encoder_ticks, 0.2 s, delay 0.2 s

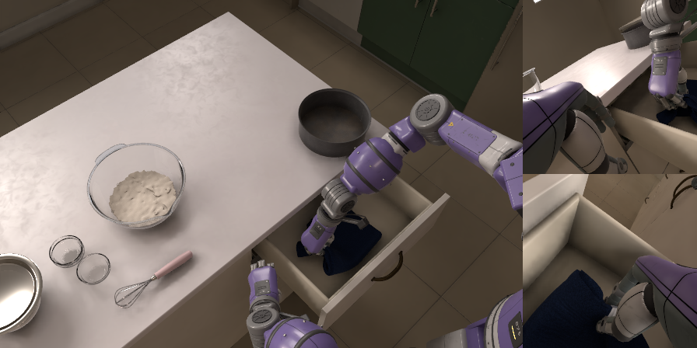R joints 60 63 -91 90 72 -35 -11, 369 -313 792, -22 -21 -95, 70 64 -31, 3, tips 16 33 125, 22 51 126, 3 50 126, -13 47 121. L joints 90 -5 -136 42 -165 -35 -91, 506 -151 904, -10 -29 -95, -25 93 -26, 45, tips 15 -17 124, 21 -77 125, 4 -77 125, -13 -78 121. Torso joints 525. Camera 510 310 2047, 3 -57 -82, -100 -5 0
2735,2760,1015,3070,2870,1651,1923,3,16,33,125,22,51,126,3,50,126,-13,47,121,3074,1991,506,2521,171,1650,1013,45,15,-17,124,21,-77,125,4,-77,125,-13,-78,121,525

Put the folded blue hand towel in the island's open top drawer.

2734,2745,1026,3045,2906,1671,1887,0,19,70,107,18,28,114,5,38,119,-12,47,121,3074,1991,506,2521,171,1650,1013,46,15,-16,124,21,-77,125,4,-77,125,-12,-77,122,525
